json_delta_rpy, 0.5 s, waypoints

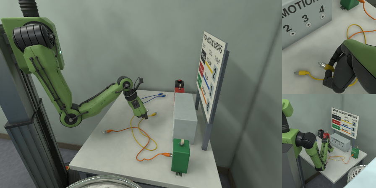R 499 -216 918, 40 46 -79, 7 -88 -48, 3, tips 18 34 106, 18 57 108, 6 45 63, -10 43 56. Base. Camera 237 -893 1406, 30 84 -45, 94 -35 -2

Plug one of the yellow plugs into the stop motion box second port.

{"arm": {"position": {"x": 38.5, "y": -2.5, "z": -9.3}, "rotation": {"roll": 3.5, "pitch": 15.0, "yaw": -15.2}, "grip": 0.00, "thumb": {"thumb_x": 0.1, "thumb_y": 6.7, "thumb_z": -3.6}, "index": {"index_x": 1.1, "index_y": -7.6, "index_z": -3.8}, "middle": {"middle_x": 0.0, "middle_y": 0.0, "middle_z": -0.1}, "ring": {"ring_x": 0.0, "ring_y": 0.0, "ring_z": -0.1}}}
